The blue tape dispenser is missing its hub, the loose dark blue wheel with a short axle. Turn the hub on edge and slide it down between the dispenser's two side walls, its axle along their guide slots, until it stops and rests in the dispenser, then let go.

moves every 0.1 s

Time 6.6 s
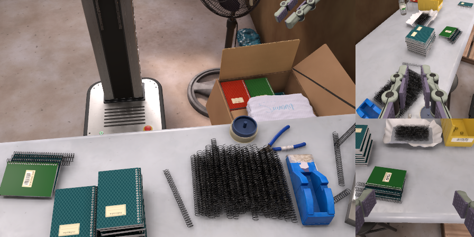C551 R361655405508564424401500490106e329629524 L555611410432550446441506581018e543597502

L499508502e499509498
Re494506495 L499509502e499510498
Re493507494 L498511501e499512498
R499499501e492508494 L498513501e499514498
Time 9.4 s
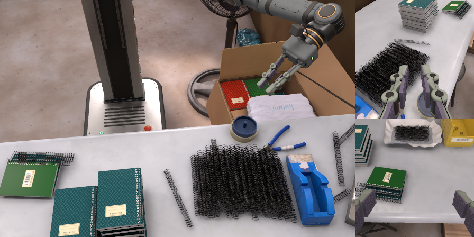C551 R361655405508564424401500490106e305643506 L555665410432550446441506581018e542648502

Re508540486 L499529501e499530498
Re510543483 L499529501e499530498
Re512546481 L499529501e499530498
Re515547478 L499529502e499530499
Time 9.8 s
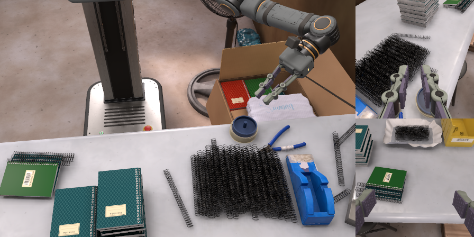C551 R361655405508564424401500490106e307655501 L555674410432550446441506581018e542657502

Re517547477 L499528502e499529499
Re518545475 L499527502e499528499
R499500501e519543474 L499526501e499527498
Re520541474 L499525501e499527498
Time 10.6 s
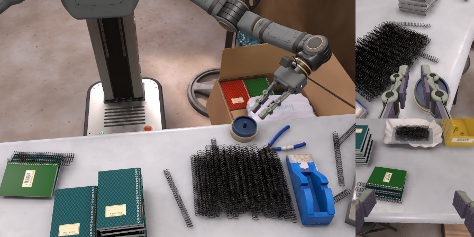C551 R361655405508564424401500489106e317678487 L555689410432550446441506581018e542674502

Re520526476 L500518501e500521498
Re517521480 L500516502e499518498
Re515517483 L499515502e499515498
Re513515485 L499513502e499514498
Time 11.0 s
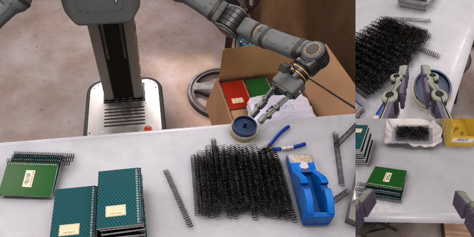C551 R361655405508564424401500490106e322684480 L555695410432550446441506581018e543680502

R499500501 L499511501e499512498
R499501501 L499509501e499510498
L499506501e499507498
L499504501e499505498
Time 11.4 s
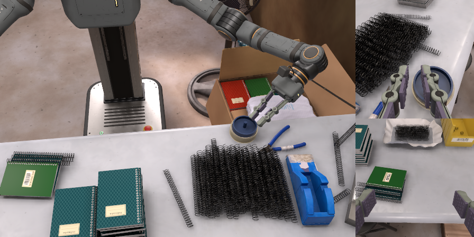C551 R361655405508564424401500490106e325687477 L555698410432550446441506581018e543683502

L499502501
L499501501
hold
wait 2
L499505500
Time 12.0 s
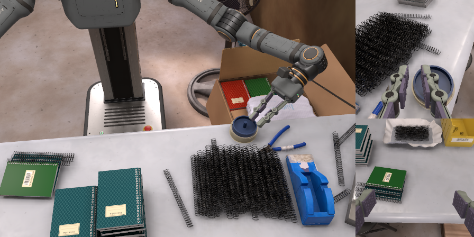C551 R361655405508564424401500490106e326688476 L555698410432550446441506581018e543684502

L498511499499500499500
L497518497
L496521496
L496521496
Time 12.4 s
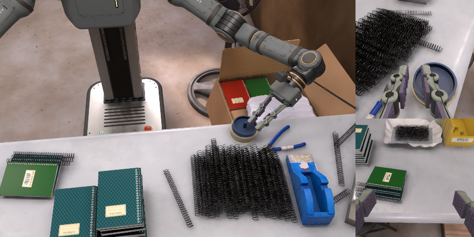C551 R361655405508564424401500490106e326688476 L555703409432550446442507581018e542685502

L496518496
L496513497
L496509498
hold
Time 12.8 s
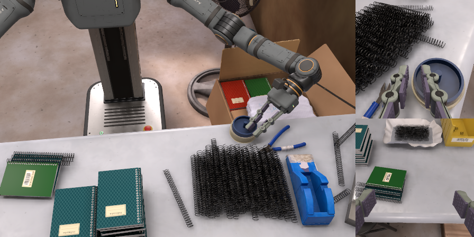C551 R361655405508564424401500490106e326688476 L554708408432550446442507581018e540687501

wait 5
L500499501
hold
hold
hold
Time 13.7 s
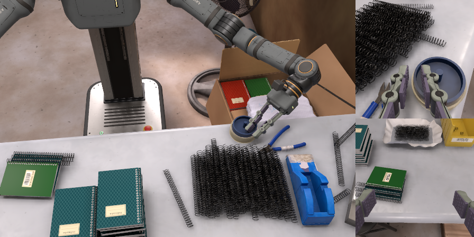C551 R361655405508564424401500490106e326688476 L554708408432550446441507581018e540687501

L499499501500500500482
hold
hold
hold
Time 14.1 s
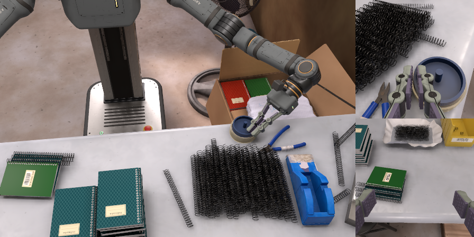C551 R361655405508564424401500490106e326688476 L554709408432550446441507581003e540687501

hold
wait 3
L500493501
L500486500
L500475499500500499500
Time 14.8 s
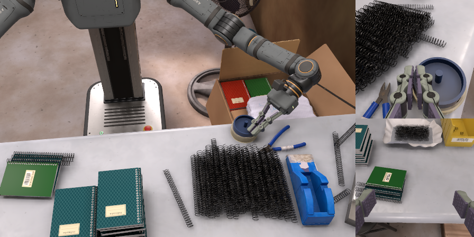C551 R361655405508564424401500490106e326688476 L554707408432550446441507581003e540686501

L500466497499500497500
L503456494497498491500
L507450488495495483500
L512448481493493476500
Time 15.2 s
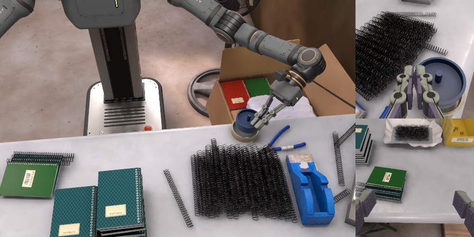C551 R361655405508564424401500490106e326688476 L555697406437554444441513580003e541683500

L515451474492491470500
L517457468490490467500
L519463463490489465500
L520470460489489464500
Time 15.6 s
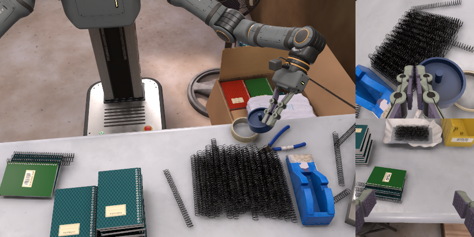C551 R361655405508564424401500490106e326688476 L560684397461565435442538572003e540680496

L521475458489489463500
L522481456489489463500
L522486455489489463500
L522490454489489463500
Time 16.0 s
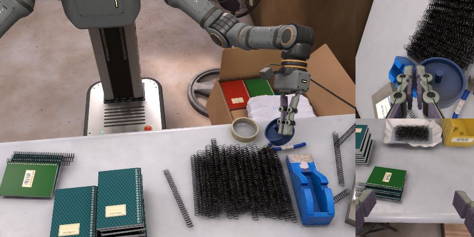C551 R361655405508564424401500490106e326688476 L566677384493566425454565561003e535679488

L522494455489489462500
L521498455489489462500
L520501455489489462500
L518506457490489464500
